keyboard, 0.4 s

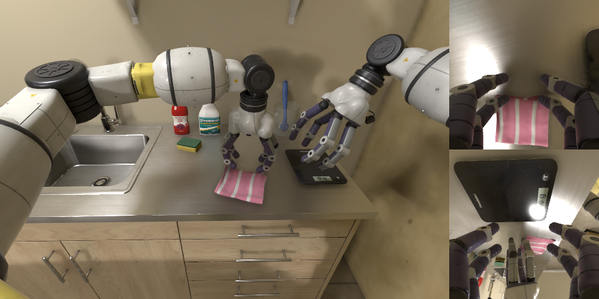R 285 385 614, -47 88 0, 0 0 -100, 120, tips 30 -72 235, 29 73 235, -29 72 235, -29 -72 235. L 89 466 655, 1 99 15, 97 3 -23, 74, tips 29 50 234, 29 -49 235, -29 -50 234, -29 49 234. Camera 1407, 0 54 84, 100 0 0

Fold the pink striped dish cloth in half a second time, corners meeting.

L> a3 f1 w2 e1 z8 thumb 0 2 0 index 0 -2 0 middle 0 -2 0 ring 0 5 0
